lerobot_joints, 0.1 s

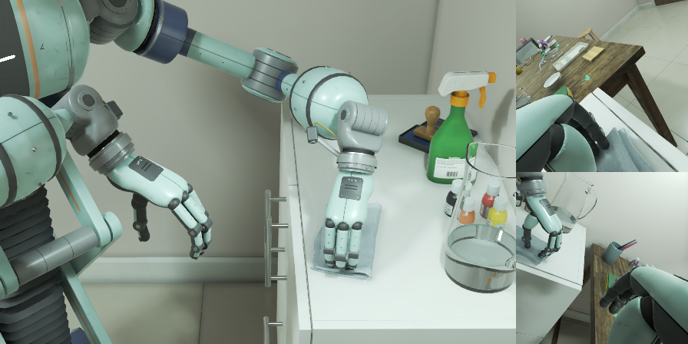R joints 89 24 -90 126 -133 81 -100, 453 40 139, 8 4 -100, 90 42 9, 76, tips 15 2 124, 21 92 126, 4 92 125, -12 93 121. L joints 37 53 -32 94 84 -71 -38, 546 303 19, 0 -1 -100, -52 86 -1, 27, tips 15 -26 124, 21 -68 125, 4 -68 125, -12 -68 122. Torso joints 341. Camera 1137 -483 765, -60 61 -52, 71 70 0
{"right_j1.pos": 89.1, "right_j2.pos": 24.0, "right_j3.pos": -89.6, "right_j4.pos": 125.6, "right_j5.pos": -132.8, "right_j6.pos": 81.2, "right_j7.pos": -100.3, "right_grip.pos": 79, "right_thumb_x.pos": 15.0, "right_thumb_y.pos": 1.6, "right_thumb_z.pos": 124.1, "right_index_x.pos": 21.0, "right_index_y.pos": 92.3, "right_index_z.pos": 125.7, "right_middle_x.pos": 4.1, "right_middle_y.pos": 92.2, "right_middle_z.pos": 125.1, "right_ring_x.pos": -12.4, "right_ring_y.pos": 92.9, "right_ring_z.pos": 121.3, "left_j1.pos": 36.9, "left_j2.pos": 53.4, "left_j3.pos": -32.2, "left_j4.pos": 94.1, "left_j5.pos": 83.9, "left_j6.pos": -70.7, "left_j7.pos": -38.1, "left_grip.pos": 29, "left_thumb_x.pos": 15.2, "left_thumb_y.pos": -25.5, "left_thumb_z.pos": 124.1, "left_index_x.pos": 20.8, "left_index_y.pos": -68.0, "left_index_z.pos": 124.9, "left_middle_x.pos": 4.1, "left_middle_y.pos": -67.7, "left_middle_z.pos": 124.6, "left_ring_x.pos": -12.4, "left_ring_y.pos": -68.5, "left_ring_z.pos": 121.9, "t1.pos": 341.0}

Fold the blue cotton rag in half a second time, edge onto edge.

{"right_j1.pos": 89.1, "right_j2.pos": 23.9, "right_j3.pos": -89.6, "right_j4.pos": 125.4, "right_j5.pos": -132.8, "right_j6.pos": 81.2, "right_j7.pos": -100.4, "right_grip.pos": 79, "right_thumb_x.pos": 15.1, "right_thumb_y.pos": 1.8, "right_thumb_z.pos": 124.1, "right_index_x.pos": 21.0, "right_index_y.pos": 92.5, "right_index_z.pos": 125.6, "right_middle_x.pos": 4.1, "right_middle_y.pos": 91.9, "right_middle_z.pos": 125.1, "right_ring_x.pos": -12.4, "right_ring_y.pos": 93.1, "right_ring_z.pos": 121.3, "left_j1.pos": 36.8, "left_j2.pos": 53.1, "left_j3.pos": -32.4, "left_j4.pos": 93.7, "left_j5.pos": 83.7, "left_j6.pos": -70.7, "left_j7.pos": -38.3, "left_grip.pos": 29, "left_thumb_x.pos": 15.3, "left_thumb_y.pos": -25.5, "left_thumb_z.pos": 124.0, "left_index_x.pos": 20.8, "left_index_y.pos": -68.5, "left_index_z.pos": 125.0, "left_middle_x.pos": 4.1, "left_middle_y.pos": -68.2, "left_middle_z.pos": 124.9, "left_ring_x.pos": -12.4, "left_ring_y.pos": -67.4, "left_ring_z.pos": 121.9, "t1.pos": 340.9}
